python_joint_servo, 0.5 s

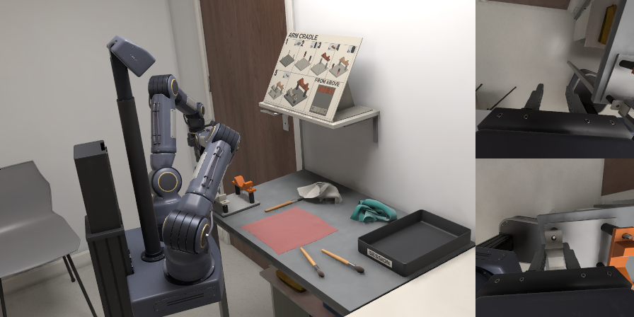R joints -54 75 32 60 -40 74 -15, 256 321 66, 0 0 -100, 97 25 0, 32. L joints 7 11 -53 98 -2 59 -43, 266 549 121, 0 -1 -100, 26 -96 1, 43. Torso joints 429. Base. Camera -104 -1548 913, 23 91 -35, 95 -28 -11
right.servo_j([-0.949, 1.310, 0.562, 1.050, -0.693, 1.299, -0.265])
right.gripper.move(0.032)
left.servo_j([0.130, 0.193, -0.924, 1.705, -0.029, 1.022, -0.745])
left.gripper.move(0.043)
torso.move(0.429)
base.move(0.000, 0.000, 0.000)

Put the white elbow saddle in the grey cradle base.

right.servo_j([-0.949, 1.316, 0.559, 1.048, -0.694, 1.294, -0.266])
right.gripper.move(0.000)
